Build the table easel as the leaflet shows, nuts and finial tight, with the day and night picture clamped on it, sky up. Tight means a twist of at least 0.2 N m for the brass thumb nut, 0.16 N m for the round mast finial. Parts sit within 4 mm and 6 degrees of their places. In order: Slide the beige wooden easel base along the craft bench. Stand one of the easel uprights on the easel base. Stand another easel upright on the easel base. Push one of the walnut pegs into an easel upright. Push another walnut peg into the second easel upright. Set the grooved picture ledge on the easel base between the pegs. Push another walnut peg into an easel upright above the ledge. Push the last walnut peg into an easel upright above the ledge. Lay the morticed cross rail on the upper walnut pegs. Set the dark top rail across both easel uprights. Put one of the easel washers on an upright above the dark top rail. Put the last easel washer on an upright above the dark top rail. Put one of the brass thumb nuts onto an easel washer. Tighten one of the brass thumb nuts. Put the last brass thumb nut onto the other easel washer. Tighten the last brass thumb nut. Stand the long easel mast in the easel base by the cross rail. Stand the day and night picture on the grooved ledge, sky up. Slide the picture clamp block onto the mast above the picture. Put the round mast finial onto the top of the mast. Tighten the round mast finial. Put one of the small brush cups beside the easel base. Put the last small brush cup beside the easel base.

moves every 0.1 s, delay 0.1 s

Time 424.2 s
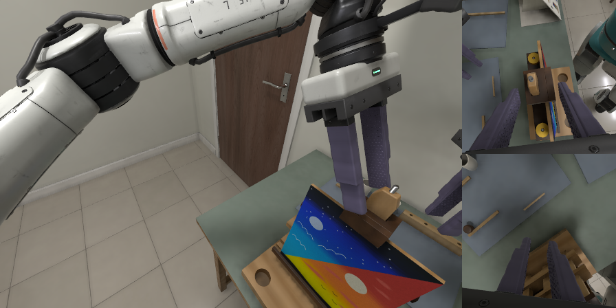C540 R590584298507600501486502401036e624511230 L547558293529587459418500442057e456524314 E515540

R491542548502481493500e479505547 L459493521511498503500
R490541548502481493500e477509546 L447506522516497505500
R490541549503480493500e476515544 L441516522519496506500
R491542549503480493500e475520541 L441519521520496506500
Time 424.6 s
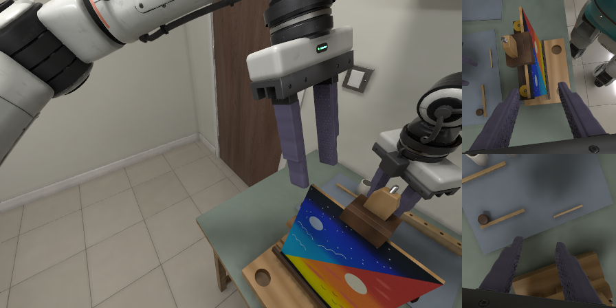C540 R586602319516599505515502401049e614513251 L528557302526594478420508440057e442519314 E515540

R491542549503481493500e472522539 L440519521519496506500
R491542549503481493500 L440519521519496506500
R491542548503481493500 L440518521519496506500
R493542544503483493500e474538527 L441517521519497506500e453504482
